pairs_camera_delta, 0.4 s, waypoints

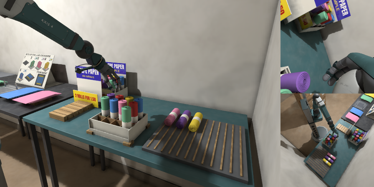R -124 -29 882, 42 89 18, 28 -32 91, 43, tips 15 18 125, 21 76 125, 4 76 125. Base. Camera 432, 0 -95 -32

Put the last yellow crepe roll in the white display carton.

position x=+68 y=+3 z=-22 rotation rx=+11.3 ry=+17.2 rz=+14.7 thumb thumb_x=+0 thumb_y=-1 thumb_z=+0 index index_x=+0 index_y=+1 index_z=+0 middle middle_x=+0 middle_y=-1 middle_z=+0 | base forward=+0 left=+0 turn_left=+0.0
